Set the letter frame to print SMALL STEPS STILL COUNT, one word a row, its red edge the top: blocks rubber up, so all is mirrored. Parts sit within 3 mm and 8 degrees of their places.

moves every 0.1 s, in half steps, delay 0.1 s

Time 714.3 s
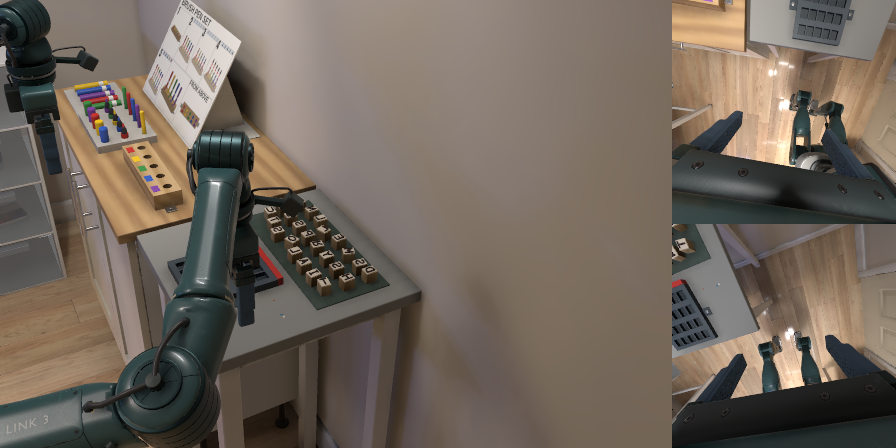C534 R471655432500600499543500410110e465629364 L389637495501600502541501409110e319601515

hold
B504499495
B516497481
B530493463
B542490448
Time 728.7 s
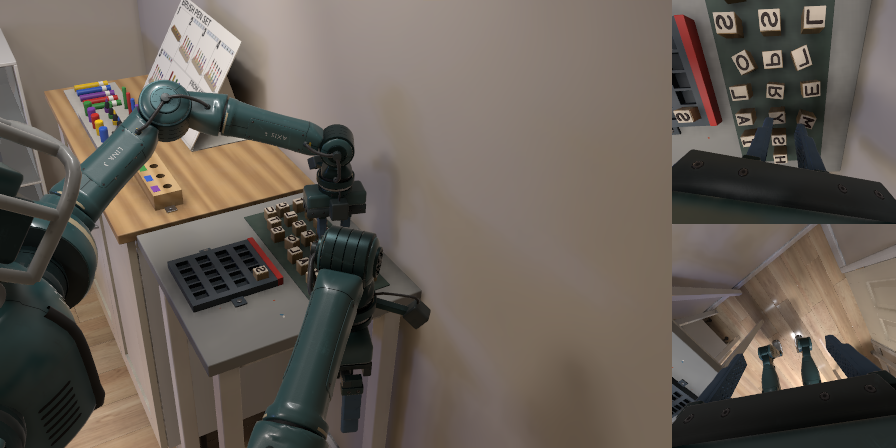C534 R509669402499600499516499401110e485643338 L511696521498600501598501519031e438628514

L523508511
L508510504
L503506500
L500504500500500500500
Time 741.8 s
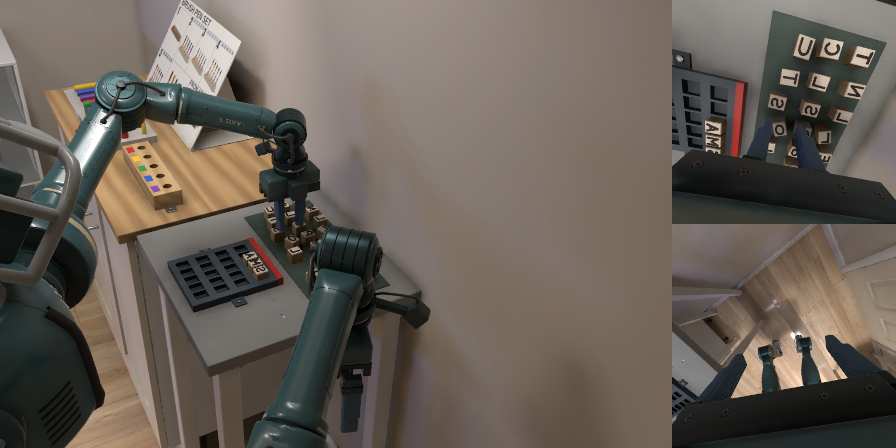C534 R509669402499600499516499401110e485643338 L487696538498600501587501549031e411627527

L563500566
L553502556500502500500
L535506539
L518508522
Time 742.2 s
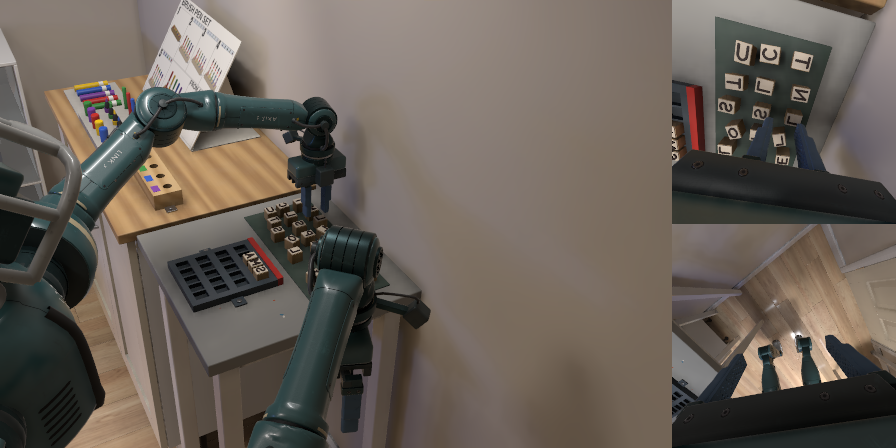C534 R509669402499600499516499401110e485643338 L500697551498600501588502548031e431633522

L506508508
L503506500
hold
hold
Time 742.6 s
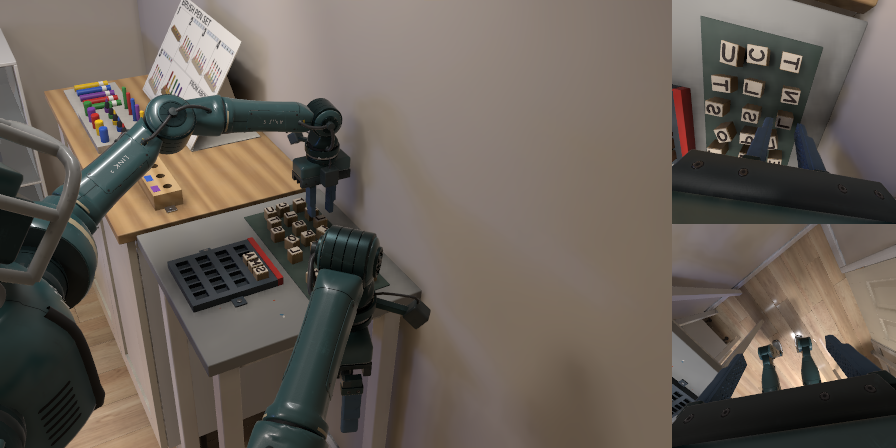C534 R509669402499600499516500401110e485643338 L501698552498600501588501548031e432634521

hold
L498512501
L498524501
L500526500
L500522497
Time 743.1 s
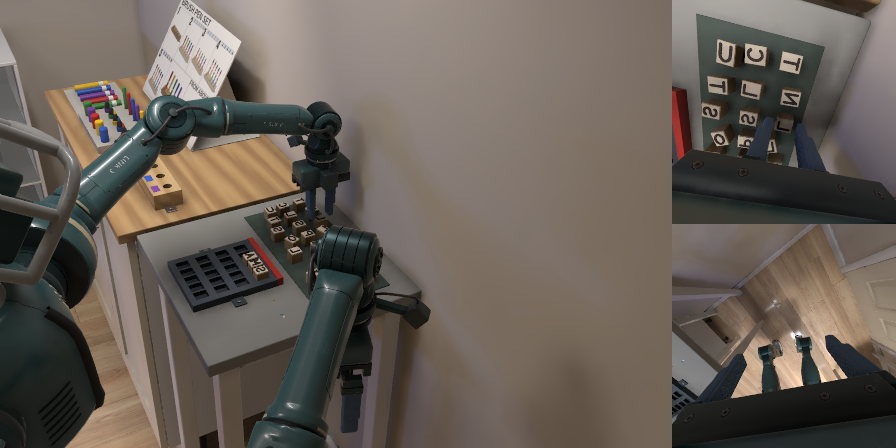C534 R509669402499600499516500401110e485643338 L501701552498600501588501548031e432635522

L500514497
hold
hold
hold
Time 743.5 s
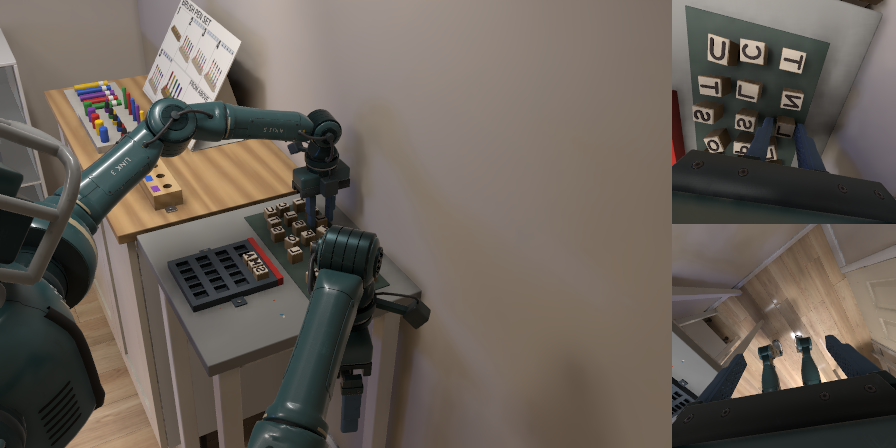C534 R509669402499600499516500401110e485643338 L501704552498600501588501548031e432636522

L500500500500500500483
hold
hold
hold
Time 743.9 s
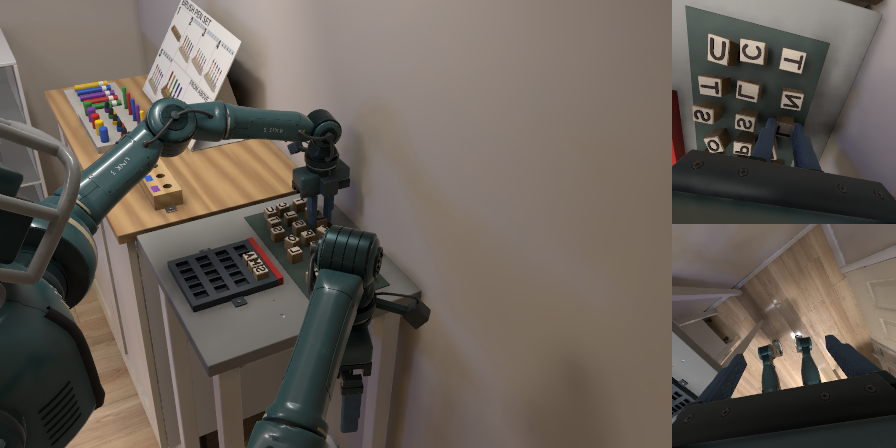C534 R509669402499600499516500401110e485643338 L501704552498600501588501548023e432636522

L500488500
L500466500
L493454493
L479458481
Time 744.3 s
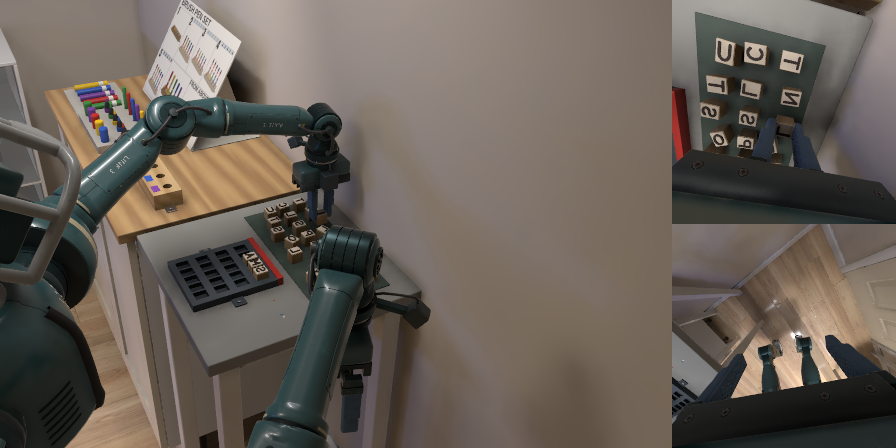C534 R509669402499600499516500401110e485643338 L500698551498600501588501548023e431633522

L459470468
L443484455
L433494445e410482529
L429498440e414496528
